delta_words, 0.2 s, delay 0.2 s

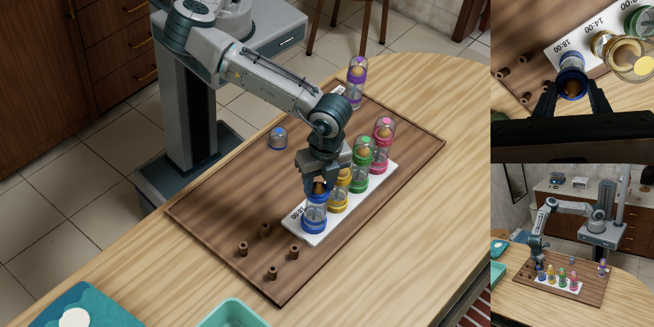R 177 1095 881, 0 100 0, 94 0 35, 43. Base. Camera 1260, 1 76 65, 100 -1 0

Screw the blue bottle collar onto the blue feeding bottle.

R down 4 tipaway 0 close 10 B500500500
